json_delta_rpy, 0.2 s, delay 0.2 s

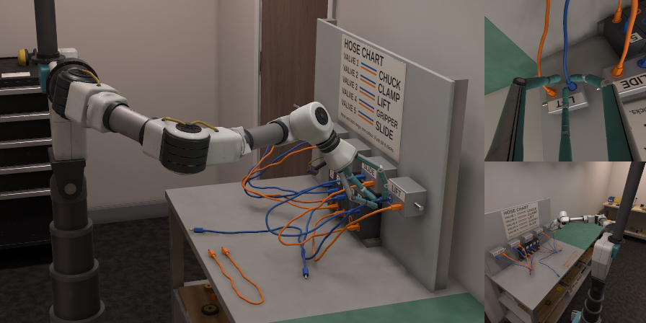R 751 -428 219, 63 -7 -77, 64 60 47, 24, tips 0 -17 200, 15 9 200, -17 11 200. Base. Camera -144 -2156 1025, 28 90 -34, 96 -29 1

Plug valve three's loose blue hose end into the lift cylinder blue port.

{"arm": {"position": {"x": -0.7, "y": 0.8, "z": 0.0}, "rotation": {"roll": -4.9, "pitch": -9.0, "yaw": 4.2}, "grip": 0.12, "middle": {"middle_x": 1.0, "middle_y": -0.1, "middle_z": 0.2}}}
